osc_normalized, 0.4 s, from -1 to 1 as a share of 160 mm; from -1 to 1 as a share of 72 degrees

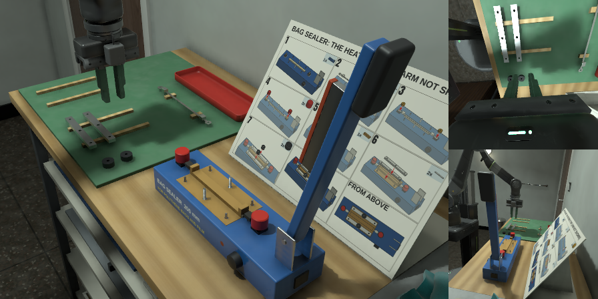R -28 470 133, 1 0 -100, -7 100 0, 21. Base. Camera 816 198 571, -70 45 -55, 53 85 1

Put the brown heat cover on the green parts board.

[0.548, 0.127, 0.002, 0.000, 0.000, 0.000, 0.61, 0.000, 0.000, 0.000]
